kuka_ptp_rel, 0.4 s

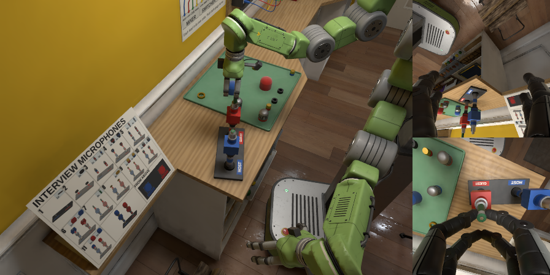R joints -27 8 51 58 110 159 43, 502 22 256, 0 0 -100, -8 100 0, 8, tips 19 -11 146, 18 13 146, -18 5 145, -18 -5 145. L joints 69 -6 56 51 134 162 -101, 304 503 181, 26 -43 -87, 85 52 0, 126, tips 18 74 147, 18 -74 147, -18 -74 147, -18 74 147. Torso joints 839. Base. Camera 435 830 946, 12 -64 -76, -98 -20 0

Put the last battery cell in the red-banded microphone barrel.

R: PTP_REL {A1 0.03, A2 0.34, A3 -1.21, A4 0.64, A5 0.65, A6 -0.74, A7 0.63}
R: GRIP(0.0)
